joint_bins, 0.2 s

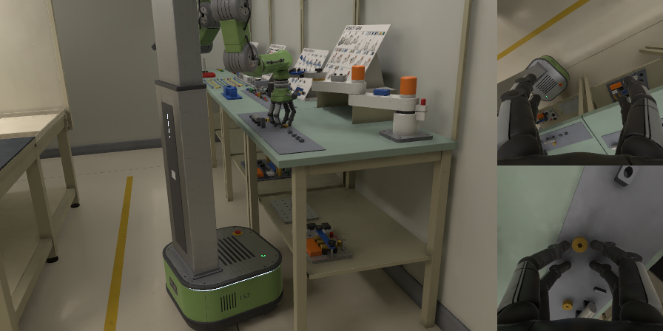R joints -32 -36 38 88 145 108 -14, 289 -65 801, 0 0 -100, -98 -20 0, 29, tips 19 -22 147, 18 23 147, -18 23 146, -18 -23 147. L joints 100 -26 65 79 107 162 -126, 21 539 992, 0 0 -100, 68 73 0, 126, tips 18 74 147, 18 -74 147, -18 -74 147, -18 74 147. Torso joints 808. Base. Camera -643 -1604 1196, 42 85 -30, 89 -46 -4

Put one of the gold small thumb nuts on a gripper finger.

128 128 128 128 128 128 128 43 128 130 128 128 126 128 128 126 128 128 130 128 128 128 128 128 128 128 128 255 128 128 128 128 128 128 128 128 128 128 128 128 128 128 128 128
